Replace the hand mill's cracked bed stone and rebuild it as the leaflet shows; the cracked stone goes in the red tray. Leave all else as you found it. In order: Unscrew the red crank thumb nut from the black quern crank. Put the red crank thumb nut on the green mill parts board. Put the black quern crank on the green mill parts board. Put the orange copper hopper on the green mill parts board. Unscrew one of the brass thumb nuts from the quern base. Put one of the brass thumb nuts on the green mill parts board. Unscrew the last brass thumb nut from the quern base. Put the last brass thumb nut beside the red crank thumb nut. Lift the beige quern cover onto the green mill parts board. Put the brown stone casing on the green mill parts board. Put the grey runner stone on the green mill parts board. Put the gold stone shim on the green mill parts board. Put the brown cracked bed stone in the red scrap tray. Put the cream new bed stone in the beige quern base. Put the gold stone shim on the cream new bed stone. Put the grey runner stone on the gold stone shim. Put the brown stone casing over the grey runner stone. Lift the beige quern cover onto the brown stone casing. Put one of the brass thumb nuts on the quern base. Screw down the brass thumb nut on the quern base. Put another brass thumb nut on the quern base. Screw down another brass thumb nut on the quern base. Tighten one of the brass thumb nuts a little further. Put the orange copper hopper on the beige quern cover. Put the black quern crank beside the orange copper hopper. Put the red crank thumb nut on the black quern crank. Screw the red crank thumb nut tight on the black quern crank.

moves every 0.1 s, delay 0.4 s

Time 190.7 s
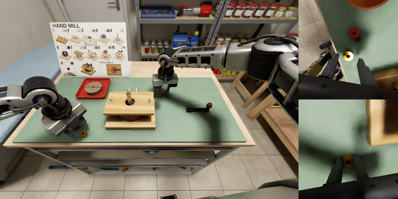C549 R518618356500600500400500492025e572540315 L433610304500600500550500587044e377547259 E492549

R493457489500488500500
R489458482500482499500
R484462476500475499500
R481467470500469500500
R478475466499465500500
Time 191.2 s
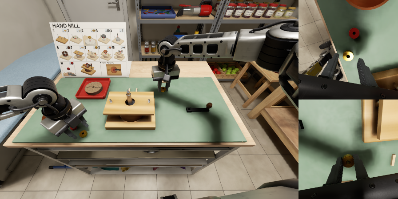C549 R516601354500600500402500482025e575530314 L433610304500600500550500587044e377547259 E492549

R477483463499463500500
R478494465500464500500
R481504471500469500500
R488511482499481500500
R494514492499492500500
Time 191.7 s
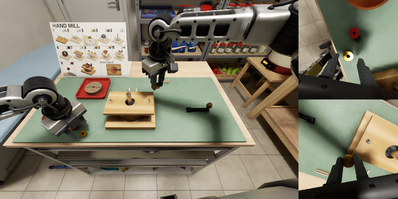C549 R505585337500600500428500430025e573522314 L432610304500600500550500587044e377547259 E492549

R499509498500498500500e497502501
R500503499e499498500
hold
hold
hold
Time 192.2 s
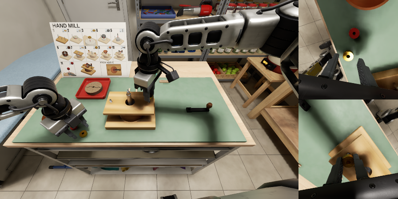C549 R500590329500600500454500411025e570525315 L432610304500600500550500587044e377547259 E492549

R500500501
R500501501
R500503500
R500505500
R500506500
R500506500
R500506500
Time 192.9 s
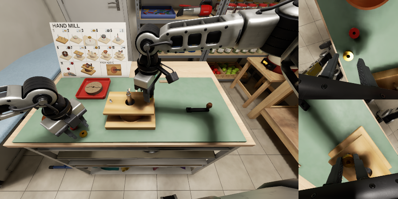C549 R500590329500600500454500411025e570524315 L433610304500600500550500587044e377547259 E492549

R500505500
R500503500
hold
hold
R500501500
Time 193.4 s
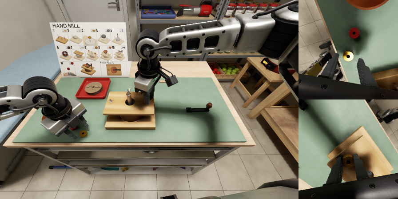C549 R500593329500600500454500411025e569526315 L433610304500600500550500587044e377547259 E492549

R500501500500504500500
R500500500500524500500
R500500500500546500500
R500500500500556500500
R500500500500558500500e499496500
R500500500500559500500
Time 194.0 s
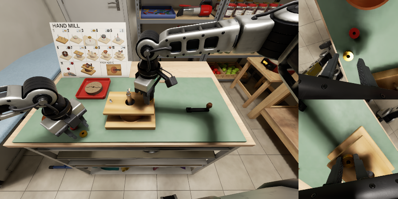C549 R500593329500600500448500415025e569526315 L433610304500600500550500587044e377547259 E492549

R500500500501559500500
R500500500500558500500e500495499
R500500500500558500500
R500500500500559500500
R500500500500559500500
